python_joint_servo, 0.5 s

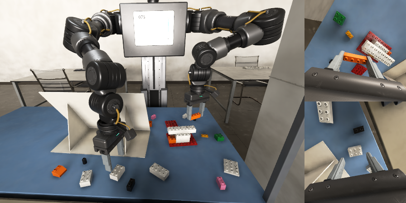R joints 80 5 -118 50 -61 10 -109, 621 -155 70, 0 0 -100, 93 -36 0, 62. L joints 82 26 -114 118 -69 -19 25, 392 185 107, -1 1 -100, 42 -91 -1, 62. Torso joints 856. Base. Camera 996 -26 436, -92 1 -38, 2 100 -2
right.servo_j([1.395, 0.095, -2.059, 0.874, -1.064, 0.172, -1.902])
right.gripper.move(0.062)
left.servo_j([1.430, 0.448, -1.992, 2.061, -1.202, -0.330, 0.441])
left.gripper.move(0.062)
torso.move(0.856)
base.move(0.000, 0.000, 0.000)

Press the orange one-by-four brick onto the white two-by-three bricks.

right.servo_j([1.395, 0.095, -2.059, 0.875, -1.064, 0.172, -1.901])
left.servo_j([1.447, 0.276, -1.967, 1.770, -1.173, -0.200, 0.009])
left.gripper.move(0.052)
